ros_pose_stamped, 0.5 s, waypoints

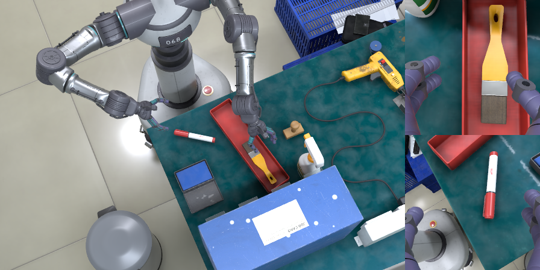R 338 -132 897, 26 68 -68, 89 -45 -11, 75, tips 0 -44 96, 8 43 97, -8 43 97. L 535 112 842, 55 14 -83, 11 -99 -9, 49, tips 0 32 96, 8 -29 97, -8 -29 97. Camera 1027 -213 2627, -32 9 -94, 40 91 -5
right_pose: {position: {x: 0.3384, y: -0.1319, z: 0.8968}, orientation: {x: -0.792, y: -0.462, z: -0.310, w: 0.251}}
right_gripper: {position: 0.0755}
right_thumb: {thumb_x: 0.0000, thumb_y: -0.0438, thumb_z: 0.0964}
right_index: {index_x: 0.0076, index_y: 0.0429, index_z: 0.0972}
right_middle: {middle_x: -0.0076, middle_y: 0.0429, middle_z: 0.0972}
left_pose: {position: {x: 0.5351, y: 0.1116, z: 0.8415}, orientation: {x: -0.955, y: -0.040, z: -0.288, w: 0.060}}
left_gripper: {position: 0.0491}
left_thumb: {thumb_x: 0.0000, thumb_y: 0.0315, thumb_z: 0.0956}
left_index: {index_x: 0.0076, index_y: -0.0291, index_z: 0.0969}
left_middle: {middle_x: -0.0076, middle_y: -0.0286, middle_z: 0.0968}

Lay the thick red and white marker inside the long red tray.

right_pose: {position: {x: 0.3841, y: -0.0765, z: 0.8328}, orientation: {x: -0.835, y: -0.453, z: -0.294, w: 0.099}}
right_gripper: {position: 0.0438}
right_thumb: {thumb_x: 0.0000, thumb_y: -0.0302, thumb_z: 0.0964}
right_index: {index_x: 0.0076, index_y: 0.0226, index_z: 0.0972}
right_middle: {middle_x: -0.0076, middle_y: 0.0226, middle_z: 0.0972}
left_pose: {position: {x: 0.4762, y: 0.1808, z: 0.8787}, orientation: {x: -0.955, y: -0.040, z: -0.287, w: 0.060}}
left_gripper: {position: 0.0832}
left_thumb: {thumb_x: 0.0000, thumb_y: 0.0497, thumb_z: 0.0967}
left_index: {index_x: 0.0076, index_y: -0.0488, index_z: 0.0971}
left_middle: {middle_x: -0.0076, middle_y: -0.0492, middle_z: 0.0970}
